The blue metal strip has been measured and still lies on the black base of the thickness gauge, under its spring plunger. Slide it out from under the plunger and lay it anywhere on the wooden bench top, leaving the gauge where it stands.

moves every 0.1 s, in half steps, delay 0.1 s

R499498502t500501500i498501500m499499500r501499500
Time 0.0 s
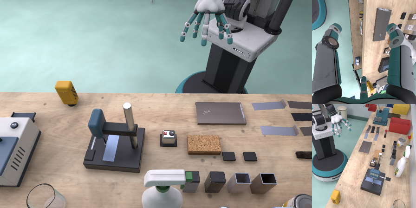C551 R549620423499590457421473445158t500410647i585472647m553572647r447572647l415472647e612551529

Rt500503500i495502501m497496501r503496501
Rt500526507i484505505m490487505r510487505
R499500502t500526507i484505505m490487505r510487505
Rt500526505i484505504m490486504r510486504
Rt500527502i484505503m490486503r510486503
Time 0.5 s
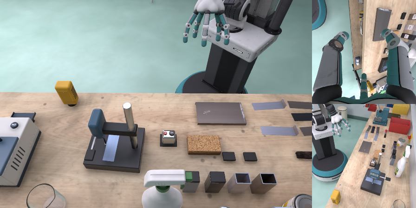C551 R549620423499590457421473445129t500433653i571477651m544561651r456561651l415472647e612551529

Rt500527500i484505502m490486502r510486502
Rt500526498i484505501m490486501r510486501
Rt500521496i484505500m490486500r510486500
Rt500515495i484505499m490486499r510486499
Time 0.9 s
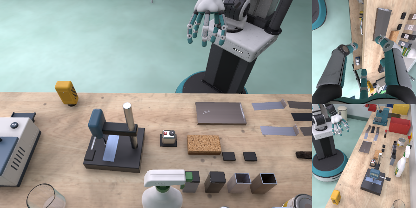C551 R549620423499590457421473445082t500464653i553483653m533545653r467545653l415472647e612551529

Rt500512495i484505498m490486498r510486498
Rt500507496i484505497m490487497r510487497
Ri485505497m491488498r509488498
Ri485505496m493490498r507490498
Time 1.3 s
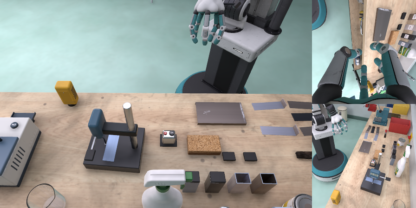C551 R549620423499590457421473445044t500479647i532489651m520528651r480528651l415472647e612551529

Ri485505495m493490498r507490498
Ri486505494m493490497r507490497
R498498503i486505493m493491497r507491497
Ri486504493
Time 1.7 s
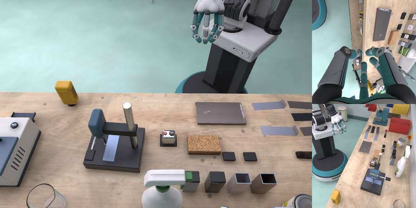C551 R549620423499590457421473445025t500479647i516495644m512517648r488517648l415472647e612551529

Ri487504492
Ri487504491
Ri488504491
R496498499i489504490
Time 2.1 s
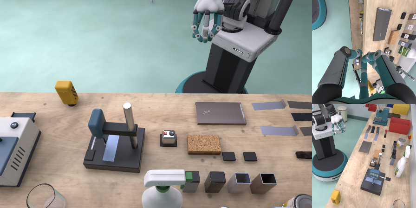C551 R549620424499590457421473445020t500479647i500500635m509514647r491514647l415472647e612551529

R481498492502496508500i490504490
R462500484502492516500i490503489
R446504473499490523500i491503489
R431506466496490531500i491503489
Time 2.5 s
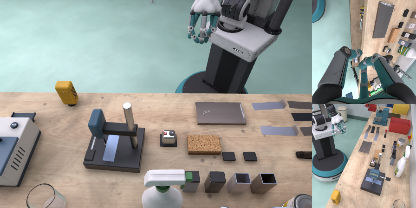C551 R541620420492590457427465441020t500479647i489504622m509514647r491513647l415472647e609550526

R424508459494488544500i492503488
R422510455496490553500i493502488
R421512452505490554500i495501490
R420512446514490551500i497501492
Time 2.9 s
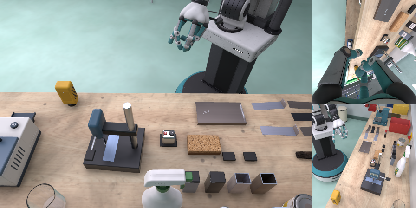C551 R526622411469583454445445437020t500479647i481506610m509514647r491513647l415472647e605549521

R417512437524490547500i499500494
R414514430531490543500i500500495
R413518425536488539500i500500495
R413520422536484536500i500500495
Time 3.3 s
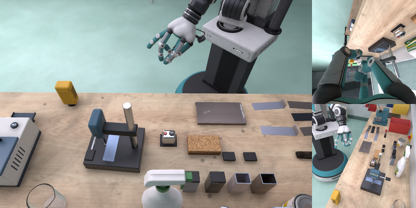C551 R505626396445577469472448420020t500479647i479507602m509514647r491513647l414472647e591551499

R417522420533482530500i500500495
R422524419532480524500i501500495
R427528415532478521500i501500495
R434530415529478517500i501500496
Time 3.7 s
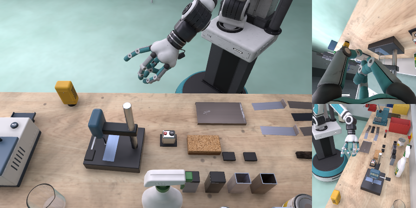C551 R488631378435573479493466406020t500479647i480507596m509514647r491513647l414472647e579562477

R446528425525480517500
R460524437518480517500
R473518451512484518500
R480514465507488514500
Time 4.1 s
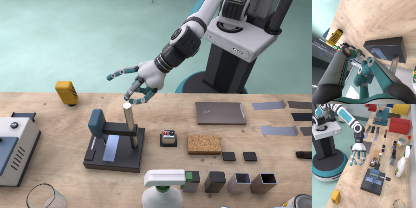C551 R478637363430568481509481402020t500479647i480507593m509514647r491513647l414472647e571573463

R491506482
R497500498501498503500
hold
hold
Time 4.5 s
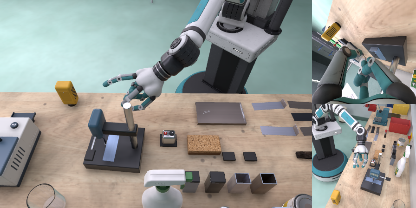C551 R477638361428566480512484402020t500479647i480507593m509514647r491513647l414472647e571576461

hold
R497500501
R490508493
R481518482500502500500
R472526469502504501500
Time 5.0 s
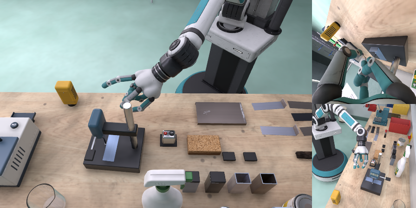C551 R476640359428566480512484402020t500479647i480507593m509514647r491513647l414472647e570577460

R469530460503504499500
R471528457503504499500
R475522459504506501500
R483524467503506502500
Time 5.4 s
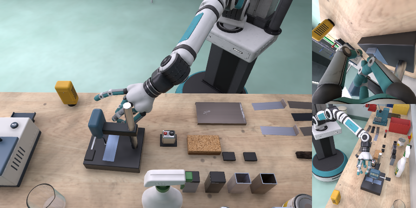C551 R468647349428567485508487401020t500479647i480507593m509514647r491513647l414472647e563596448

R489532481502504501500
R493530493
R497526501500502500500
R501516503
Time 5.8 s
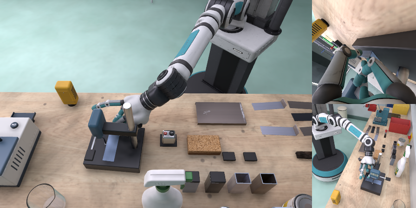C551 R467653346427567488505488401020t500479647i480507593m509514647r491513647l414472647e562606444

hold
Rm501500500
Rm502500500
Rm503500500
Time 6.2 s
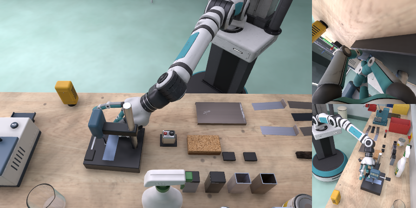C551 R467654346427567488505488401019t500479647i480507593m508513646r491513647l414472647e562606443

Rm504500501
Rm505500501
hold
R501498506m505501502
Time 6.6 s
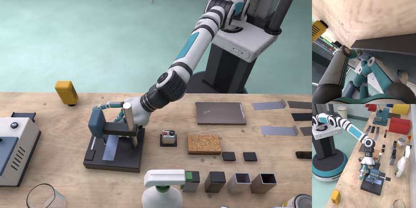C551 R467654346427567488505488401019t500479647i480507593m510513646r491513647l414472647e562606443

hold
Rm504502503
R501500503m502502502
Rt500510500m502503501r504494499
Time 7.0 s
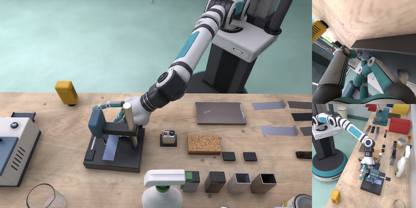C551 R467654347427567488505488401020t500479647i480507593m510513647r491513647l414472647e562606444

R501500503t500514497m496495500r508489493
Rt500516495m491489492r508489492
Rt500518491r508489492
Rt500518491m493491493r507490492
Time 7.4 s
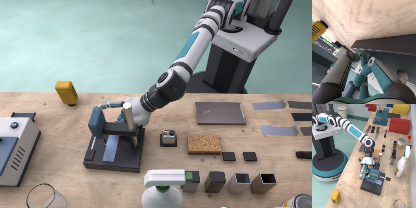C551 R467654346427567488505488401001t500492645i480507593m507509646r496505642l414472647e562606444

Rt500517491r508490491
Rt500518489
Rt500519488
Rt500518488
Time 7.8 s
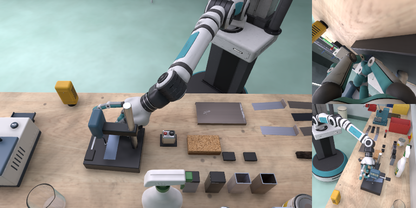C551 R467654346427567488505488401000t500496645i480507593m507509646r496507643l414472647e562606444

Rr508488490
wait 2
R501496513
R500496524
R503496536
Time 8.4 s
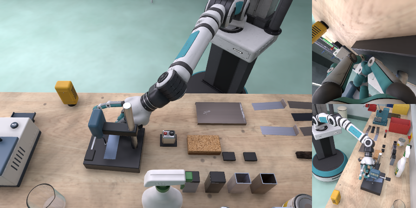C551 R467654349427567488505488401000t500496645i480507593m507509646r496507643l414472647e562602445

R504496544502502501500
R504494551504504501500
R504492558506504499500
R505490568506506499500
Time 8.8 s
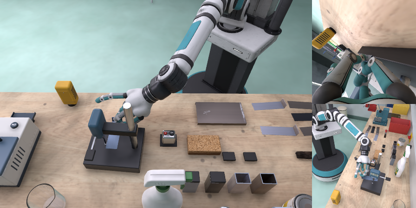C551 R468654357426567490504490401000t500496645i480507593m507509646r496507643l414472647e564593449

R506488577506506499500
R506488581
R505490583504504501500
R504494580504502501500
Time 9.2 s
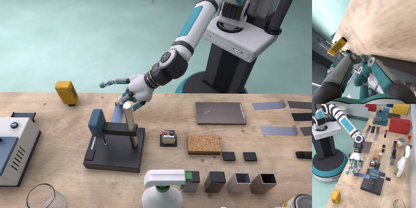C551 R469651375426567495500493400000t500496645i480507593m507509646r496507643l414472647e567578461

R505502571504500498500
R503514557501498498500
R501528542
R500534524
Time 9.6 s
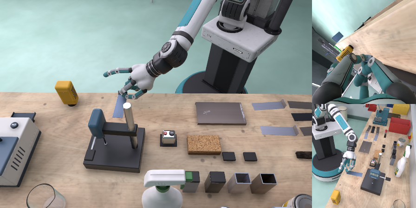C551 R470655388426568495501495400000t500496645i480507593m507509646r496507643l414472647e569571468

R499532512
R499520504
hold
hold
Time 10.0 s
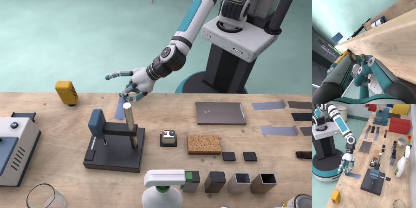C551 R470660389427568496501495400000t500496645i480507593m507509646r496507643l414472647e568572467

hold
R501510503
R501524503
R499524502
R499516502
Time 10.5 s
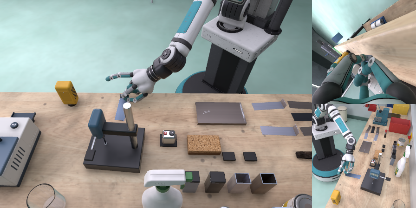C551 R470663389427568496501495400000t500496645i480507593m507509646r496507643l414472647e567573466

hold
hold
R501500503
hold
